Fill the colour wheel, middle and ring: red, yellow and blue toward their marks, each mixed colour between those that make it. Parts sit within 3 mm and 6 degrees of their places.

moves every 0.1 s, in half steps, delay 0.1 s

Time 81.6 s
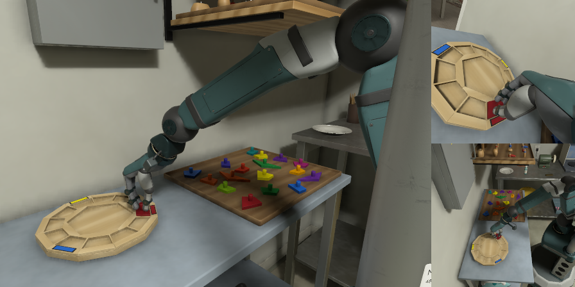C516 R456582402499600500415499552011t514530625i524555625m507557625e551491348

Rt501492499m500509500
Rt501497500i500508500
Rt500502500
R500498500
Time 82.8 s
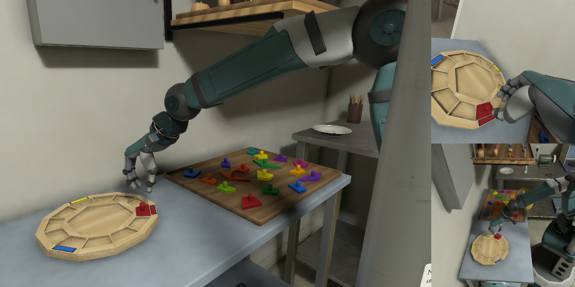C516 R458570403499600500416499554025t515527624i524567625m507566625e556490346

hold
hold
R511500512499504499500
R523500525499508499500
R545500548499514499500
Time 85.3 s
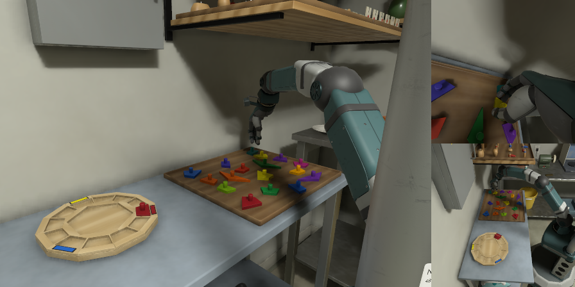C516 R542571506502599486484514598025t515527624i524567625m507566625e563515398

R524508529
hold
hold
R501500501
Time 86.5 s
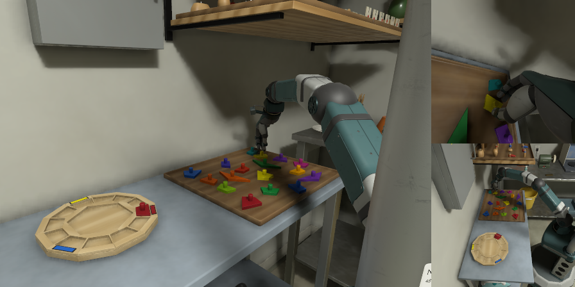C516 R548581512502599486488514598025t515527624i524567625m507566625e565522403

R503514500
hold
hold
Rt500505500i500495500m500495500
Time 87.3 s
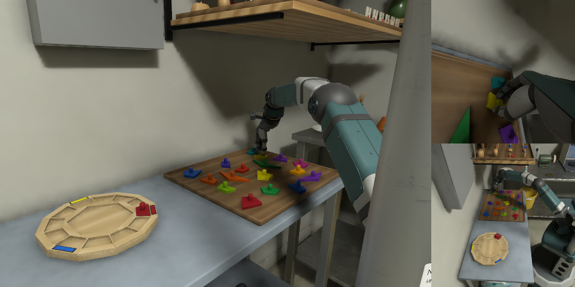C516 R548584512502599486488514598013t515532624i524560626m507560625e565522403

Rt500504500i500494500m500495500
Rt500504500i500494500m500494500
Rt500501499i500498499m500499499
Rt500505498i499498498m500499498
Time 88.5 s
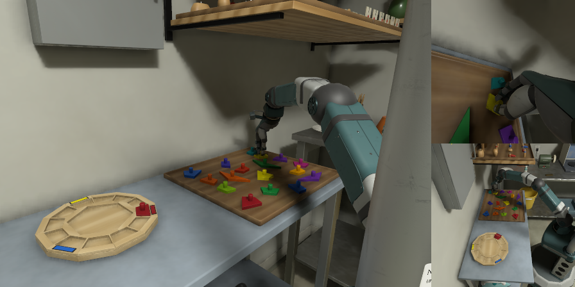C516 R548583512502599486488514598007t515535624i524556626m507557625e565522404

R500472500
R500462500
R500458500
R500462500
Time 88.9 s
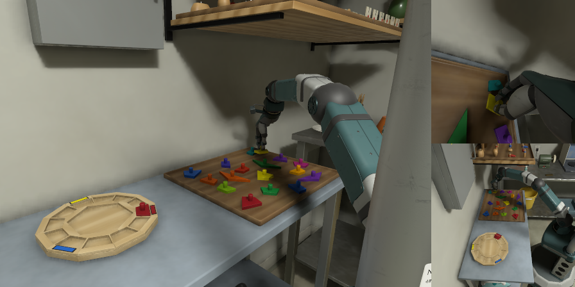C516 R548576512502599486488514598007t515535624i524556626m507557625e565522403

R500478500t501503500i500497499
R500492500
hold
hold
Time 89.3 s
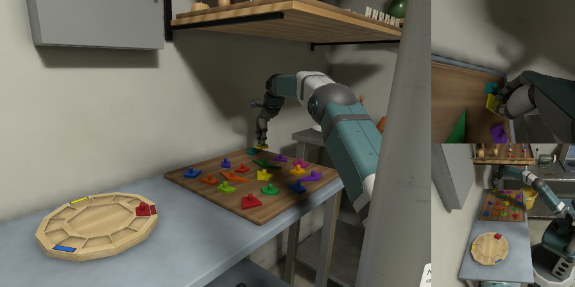C516 R548573512502599486488514598007t515535625i524556626m507557625e565522404

R496494496
R488490487
R469488466501498501500
R448490444500496503500
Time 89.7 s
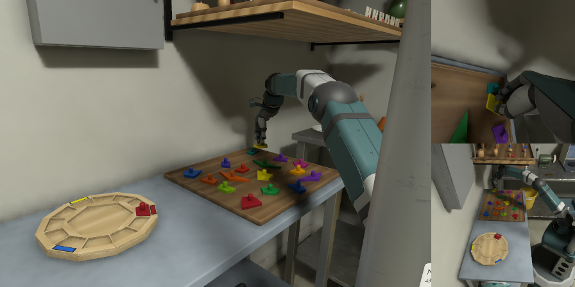C516 R545572509501599486487514598007t515535625i524556626m507557625e564519401

R426494418500492503500
R413500404498490504500
R406504396498490504500
R403504396498490507500
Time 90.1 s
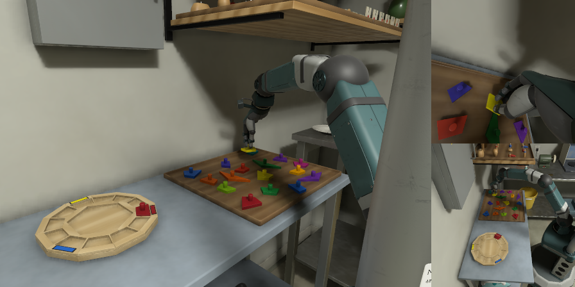C516 R531572494500599486482513597007t515535625i524556626m507557625e561508390

R402504398497488506500
R399502395497486506500
R393500394497486506500
R392496393497484506500
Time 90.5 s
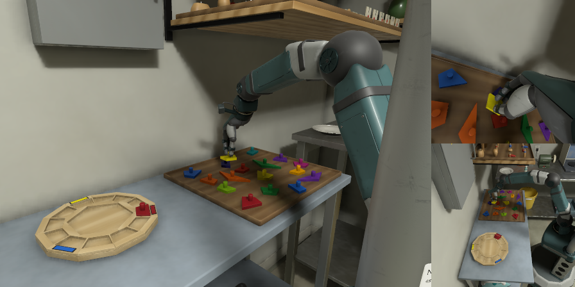C516 R509572470497599485471513595007t515535625i524556626m507557625e557497372

R392498390497484506500
R394498389497482506500
R393498392497482506500
R390498394496482504500
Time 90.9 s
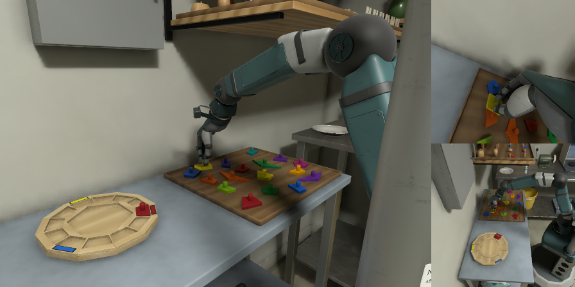C516 R488572448495598483459513590007t515535625i524556626m507557625e554494362

R390498394496482504500
R393496392496482504500
R395498390497480506500
R396502389497480506500
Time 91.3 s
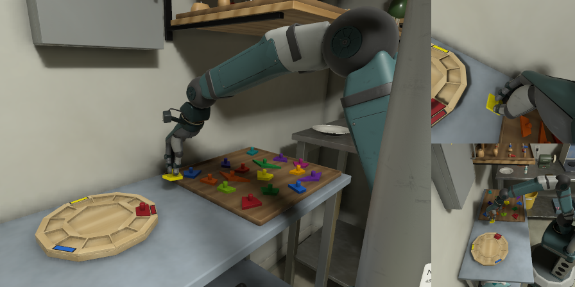C516 R468572427495598480447514584007t515535625i524556626m507557625e551493356

R394504389496482504500
R393504392496482504500
R402506398496484504500
R416512406496486504500
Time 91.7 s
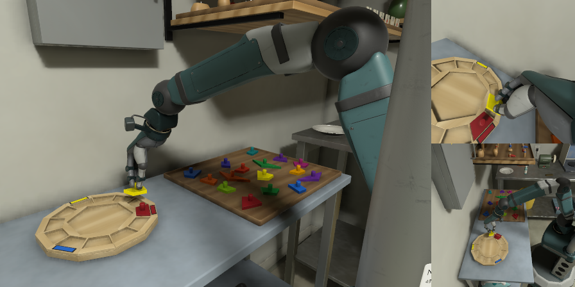C516 R448573406495597477436515576007t515535625i524556626m507557625e544494353

R437520430497490503500
R459528456497494503500
R480526478
R490518490
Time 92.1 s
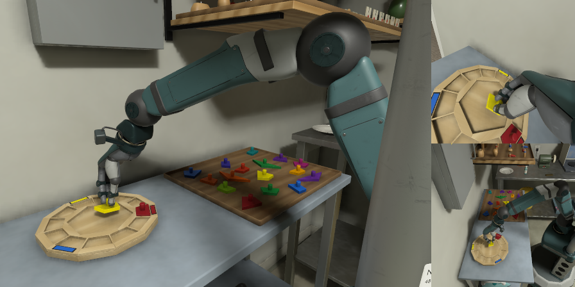C516 R439578396495597475432515572007t515535625i524556626m507557625e539496353

R496516496
R497518497
R497516497
R497510494500498500500
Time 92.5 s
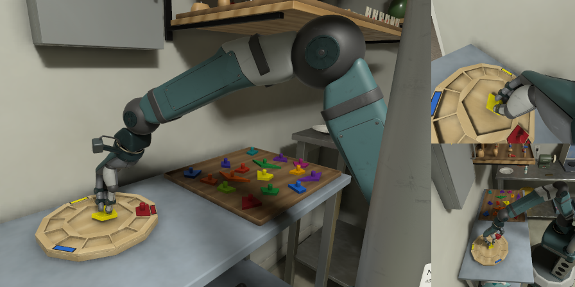C516 R438581396494596474432515572007t515535625i524556626m507557625e538497353

R496508493t501504499m500499501
R496508493500498500500
R499506496
hold
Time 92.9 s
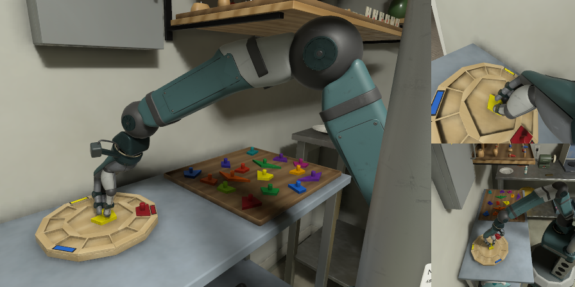C516 R438582395494597475431515571006t516535625i524555626m507556625e538497353

hold
R501502499t500502499i500499499
R500498500t499500500i500500501
R499494499t500498500i500502500m500502500
R499490499t500496500i500504500m500505500
R500482500t500491500i501512500m500510500
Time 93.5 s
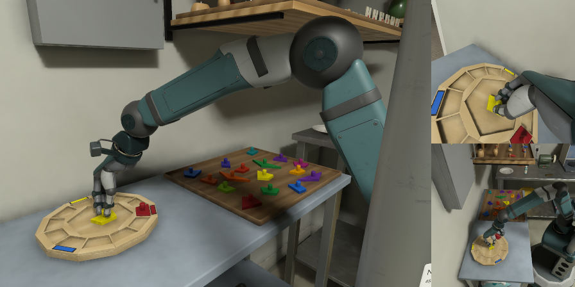C516 R438581394495597474432515571009t516533625i524556626m507557625e538497353

R501474501503496500500t500493500i500510500
R499472501510486499500t500497500
R496474498516474499500
R496484496526460498500i499500500
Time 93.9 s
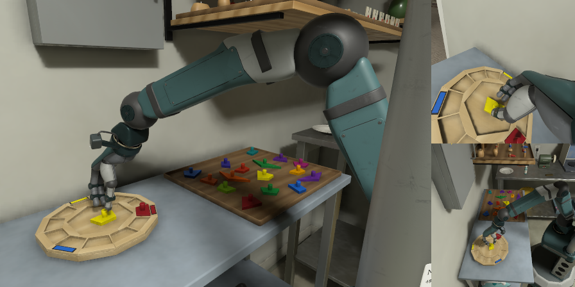C516 R438576395496598478427512567026t515526625i524567626m507566626e539496352

R497492491531452498500
R500498492528460498500
R500500494518472499500
R500500497510486499500
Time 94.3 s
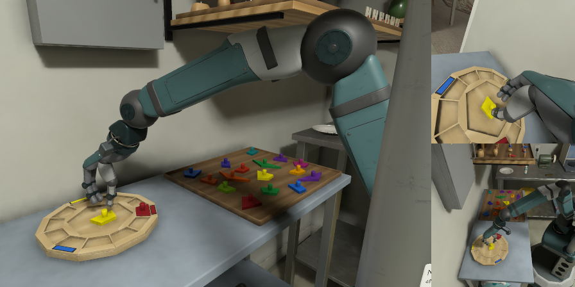C516 R437575394501600498410502544025t516527625i523567626m507567626e541495350

hold
hold
R500516497
R500530494
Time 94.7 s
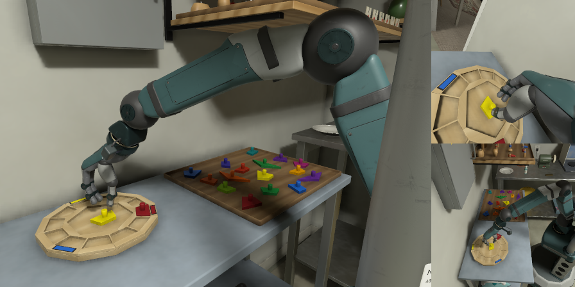C516 R438576394502600500409502542025t516527625i523567626m507567626e541495350

R500534494
R502524496
R501514499
hold
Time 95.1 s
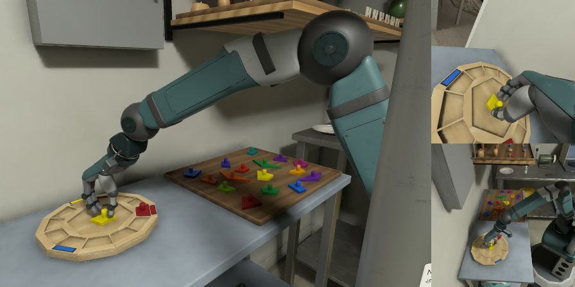C516 R438581393502600499409502542025t516527625i523567626m507567626e539496351

R500500500
Rt500506500i500493500m500494500
hold
Rt499506499i500493499m500494499
Rt499506499i500493499m500494499
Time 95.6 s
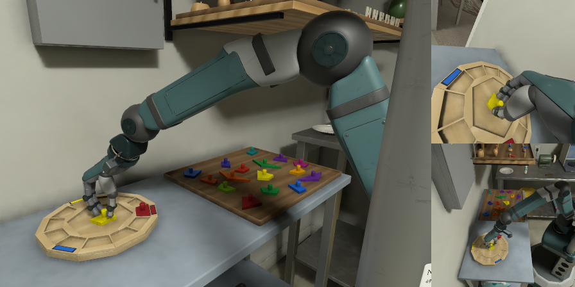C516 R438581393502600499409502542015t516532625i524561626m507561626e539496351

Rt500505500i500494500m500494500
Ri500495500
Rt500498500i500495500m499501500
Rt500504498i500499499m499498498
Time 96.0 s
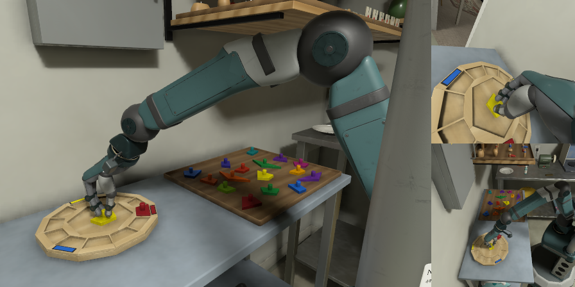C516 R438581393502600499409502542007t515535625i524555626m507558626e539496351

R501502501t500505498m499497498
Rt500506499m500496499
Ri500499500
R500494500t500504499
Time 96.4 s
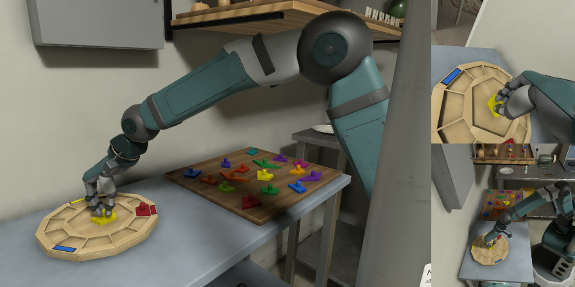C516 R438581393502600499409502542005t515535624i524554625m506557625e539496351

R499488501
R490480507500502500500
R477478516499502501500
R455486537500504503500
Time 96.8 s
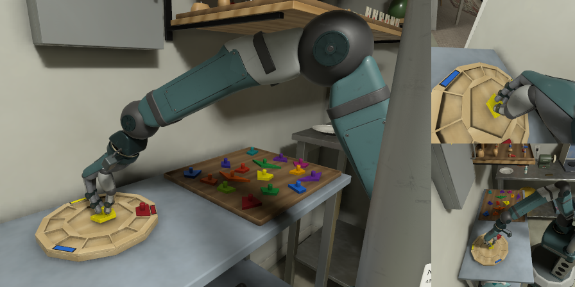C516 R436578394502600499409502542005t515535624i524553625m506557626e538496351

R436494554500506503500
R423500567498508504500
R423502567498508504500
R441504555501506504500
